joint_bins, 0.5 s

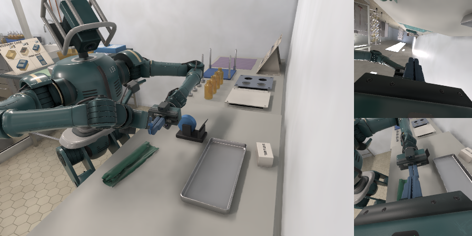R joints 108 46 -101 92 -23 65 -72, 449 -68 1098, -22 82 -52, 97 26 0, 2. L joints 83 45 -93 117 -47 3 129, 444 -44 1045, 26 -96 -12, 97 26 0, 2. Torso joints 353. Base. Camera 933 -485 1440, -57 67 -48, 77 63 -5

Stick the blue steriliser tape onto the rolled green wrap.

150 114 118 127 105 135 153 8 128 128 128 128 128 128 128 9 128 128 128 128
